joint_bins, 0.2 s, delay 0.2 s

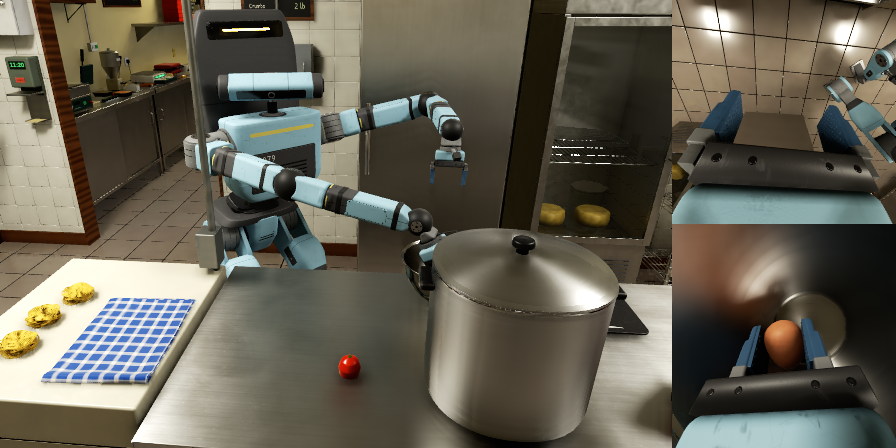R joints 87 -9 -107 22 -77 47 11, 892 41 65, 48 28 -83, 37 -92 -10, 41. L joints 113 55 -110 99 -76 77 -9, 622 349 203, 11 -13 -98, -77 -64 0, 94. Torso joints 281. Camera 1634 -985 757, -71 58 -40, 64 77 0

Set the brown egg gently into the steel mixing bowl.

124 126 129 123 128 126 125 106 128 128 128 128 128 128 128 255 128
